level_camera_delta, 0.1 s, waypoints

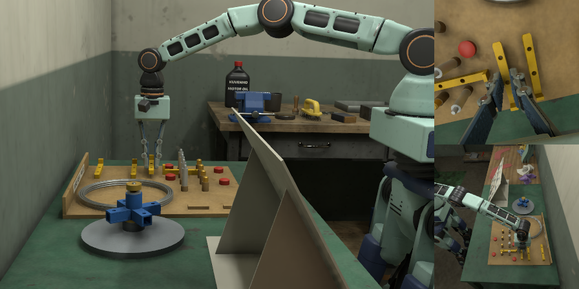R -171 353 1406, 0 100 0, -99 0 -12, 13. Base. Camera 1249, 1 21 98, 100 -4 0

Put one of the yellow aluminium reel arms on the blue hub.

R500467497500499500494 B500500500
